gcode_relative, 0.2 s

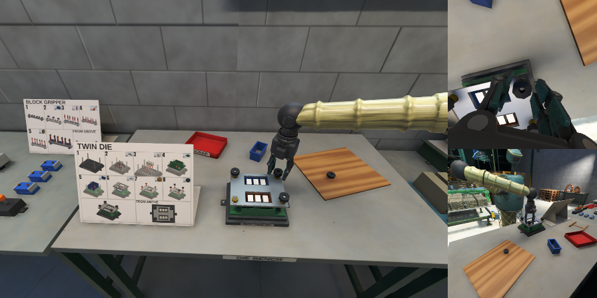R 667 -220 138, 0 0 -100, -56 -83 0, 45. Base. Camera 136 -3 659, 79 -1 -62, -1 -100 0

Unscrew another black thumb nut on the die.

G91 G1 X-0.1 Y0.2 Z0.2 A0.2 B0.0 C-21.4 S44.9
